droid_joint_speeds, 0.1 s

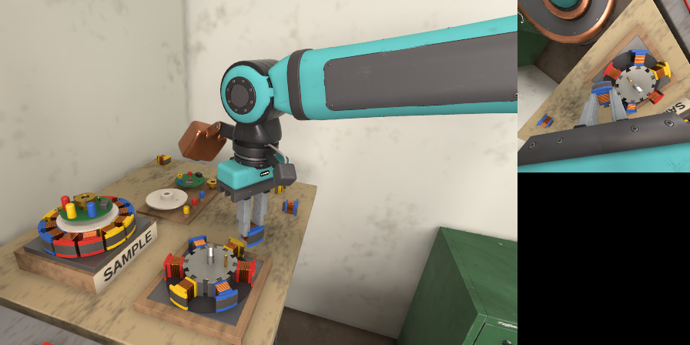R joints -1 -19 122 0 77 16, 451 5 112, 0 -1 -100, 25 97 -1, 20. Base. Camera 215 364 408, 49 -77 -42, -83 -56 6

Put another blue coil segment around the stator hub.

[-0.30, -0.07, 0.04, -0.02, 0.02, -0.21, 1.00, 0.000, 0.000, 0.00]
